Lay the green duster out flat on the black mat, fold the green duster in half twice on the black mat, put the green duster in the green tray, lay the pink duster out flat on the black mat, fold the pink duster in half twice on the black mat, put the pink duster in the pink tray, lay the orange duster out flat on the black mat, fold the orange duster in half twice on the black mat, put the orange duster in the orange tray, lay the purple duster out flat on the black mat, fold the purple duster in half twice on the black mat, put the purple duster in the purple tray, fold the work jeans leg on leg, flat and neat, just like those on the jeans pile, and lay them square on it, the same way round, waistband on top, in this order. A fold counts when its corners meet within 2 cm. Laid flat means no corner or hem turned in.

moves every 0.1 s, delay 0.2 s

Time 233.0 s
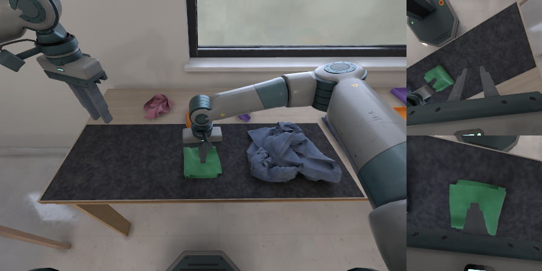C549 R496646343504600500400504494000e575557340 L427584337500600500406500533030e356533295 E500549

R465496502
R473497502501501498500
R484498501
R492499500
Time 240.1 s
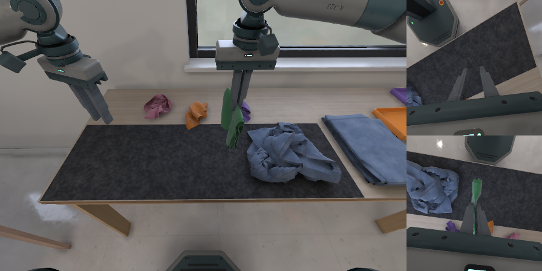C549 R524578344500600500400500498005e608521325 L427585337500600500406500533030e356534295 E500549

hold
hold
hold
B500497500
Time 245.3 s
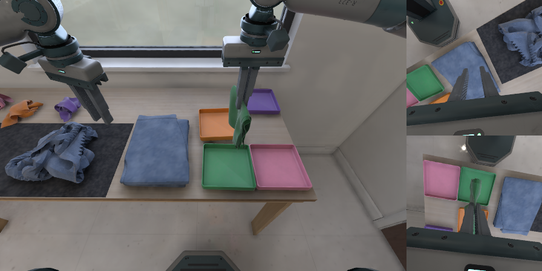C549 R525578344500600500400500498005e608521325 L427585337499600500406500533030e355534295 E500549

hold
hold
R507507497
R513516496
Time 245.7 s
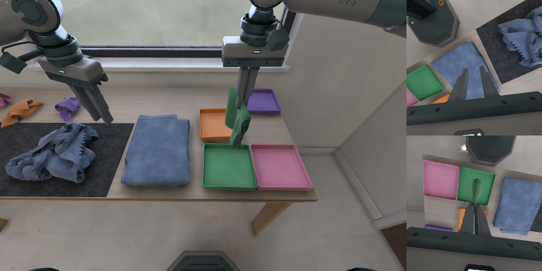C549 R526578344500600500400500498005e609521325 L427585337500600500406500533030e356534295 E500549

R522527495
R530534494500501500500
R534539495
R535542496
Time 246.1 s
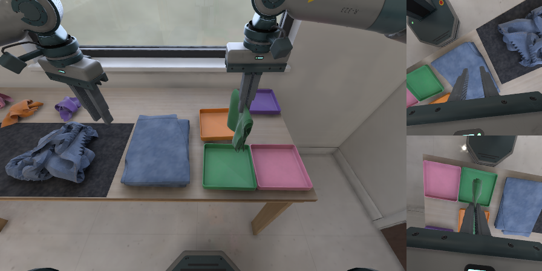C549 R530583343500600500400500498005e614525323 L427585337500600500406500533030e356534295 E500549

R534544496e529528486
R533545496
R533544496500501500500
R532542497
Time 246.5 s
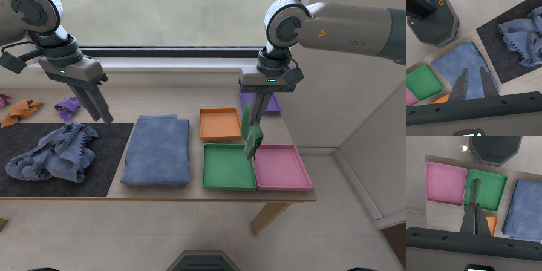C549 R540597342500600500400500499005e624535319 L427585337500600500406500533030e356534295 E500549

R528535497
R521526497
R513515498
R506507498
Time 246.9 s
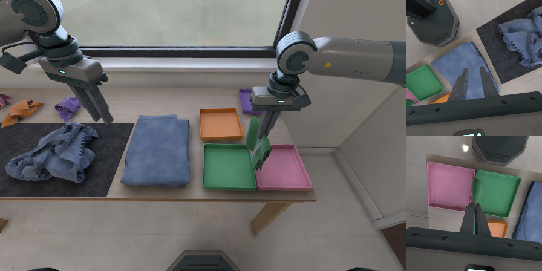C549 R550610342500600499400500500005e632542314 L427585337500600500406500533030e355534295 E500549

R502502499500500500500
hold
hold
hold
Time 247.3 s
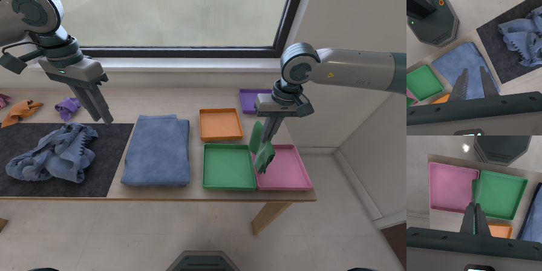C549 R552613342501600499400501500005e633544313 L427585337500600500406500533030e356534295 E500549

R499504499
R497510499
R494517499
R490520499e490509509
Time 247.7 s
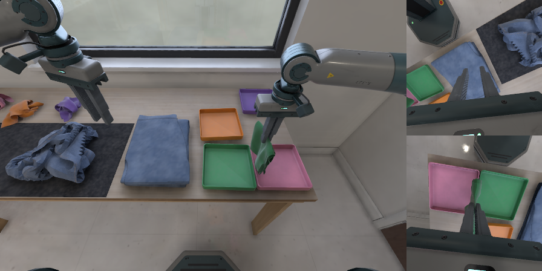C549 R552613342501600499400501500005e633544313 L427585337500600500406500533030e355534295 E500549

R484520499
R480517499
R475515499
R473513498
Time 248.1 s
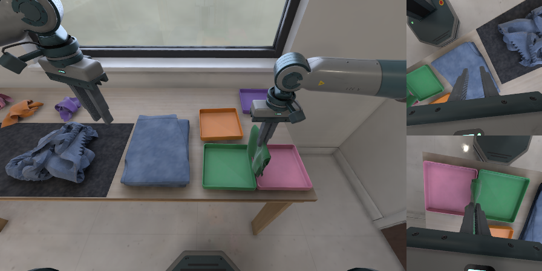C549 R548619342501600499400501500005e629547316 L427585337500600500406500533030e356534295 E500549

R474514498500500498500
R476515498500500495500
R479517498500500493500
R481518499501500492500
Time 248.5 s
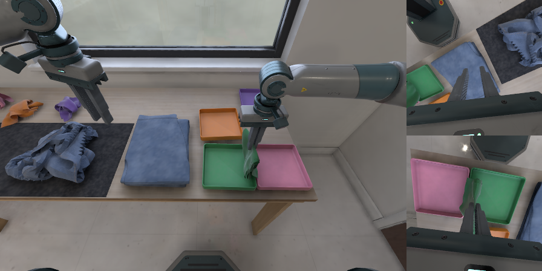C549 R540624341502600499400502500005e621549322 L427585337500600500406500533030e356534295 E500549

R482518499501500492500
R483519500501500492500
R483519500500500493500
R482520500500500493500
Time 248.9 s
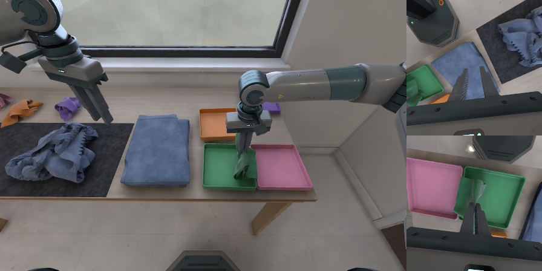C549 R534630341511599499401511500005e610551329 L427585337500600500406500533030e356534295 E500549

R482520499500500493500e463508516
R483520499500500492500
R482519499501500492500
R481519498501500492500
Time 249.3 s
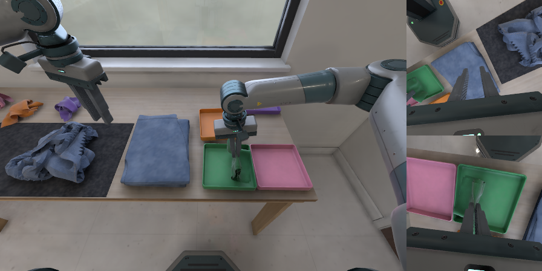C549 R529637341519598499402519500005e599554334 L427585337500600500406500533030e356534295 E500549

R480519498501500491500
R481519498500500490500
R480518499500500489500
R481518499500499489500
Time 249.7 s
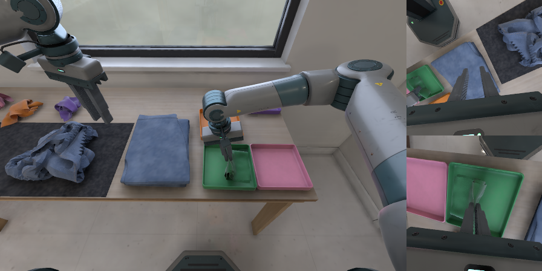C549 R523643341528596500404528500005e585557338 L427585337500600500406500533030e356533295 E500549

R481517499501499489500
R482516499501500489500
R485513499501500490500
R488508499500500492500
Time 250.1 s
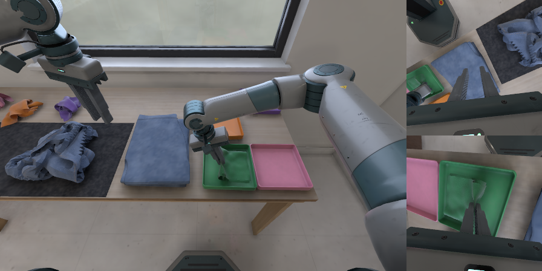C549 R516649341540592500408540500005e570561340 L427585337500600500406500533030e356533295 E500549

R493504499
hold
hold
hold
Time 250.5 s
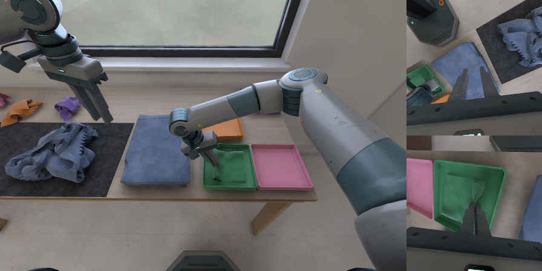C549 R513652341547588500412547500005e562563340 L427585337500600500406500533030e356533295 E500549

hold
hold
R500499499500500500514
R501499499500500500513
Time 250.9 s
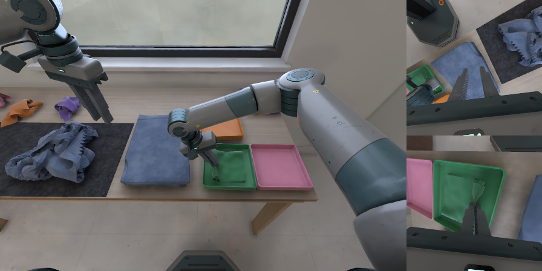C549 R512652341547588500412547500005e562563340 L427585337500600500406500533030e356533295 E500549

hold
hold
hold
hold
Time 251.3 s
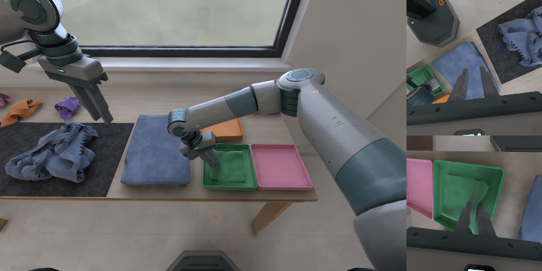C549 R513652341547588499412547500018e562563340 L427585337500600500406500533030e356533295 E500549

hold
R498500499500500504500
R495501499500500509500
R493501499500500516500
R491499498500500520500
R491493499500500523500
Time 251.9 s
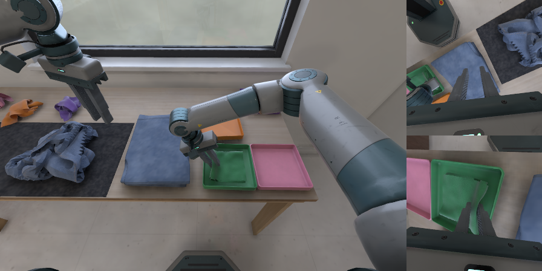C549 R511652341541591499409541500018e566564340 L427585337500600500406500533030e356533295 E500549

R491485500500500523500
R495473500501500521500
R501465499501500517500
R513463496500500513500
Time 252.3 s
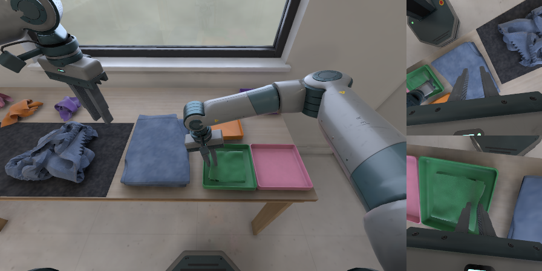C549 R508649341518598499402518500018e580563339 L427585337500600500406500533030e356533295 E500549

R524466494500500510500
R533473492500500509500
R538482491500501510500
R540489492499500514500
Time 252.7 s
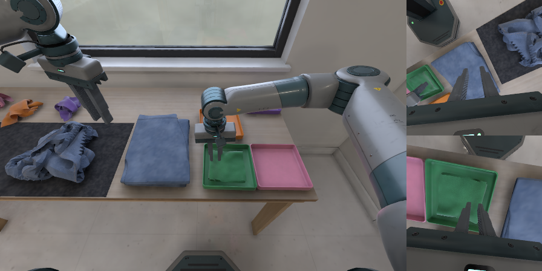C549 R514638340505600500400505499018e596558335 L427585337500600500406500533030e356533295 E500549

R541494493499500519500
R540497494500500522500e583512447
R539498495500500524500
R538499497500500524500
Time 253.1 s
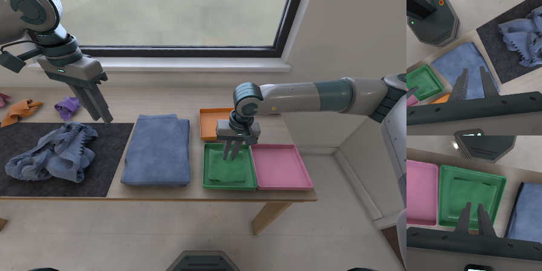C549 R526635338487599499401487500018e619560323 L427585337500600500406500533030e356534295 E500549

R537500498500500524500
R536502498500500524500
R535503499500501524500
R529504500500501520500
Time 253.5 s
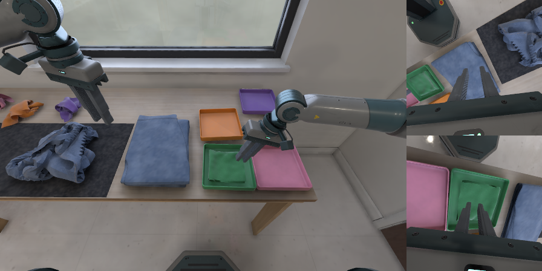C549 R537636338461592498408461500018e641565303 L427586337500600500406500533030e355534295 E500549

R522504501501501515500
R513502501501500510500
hold
hold
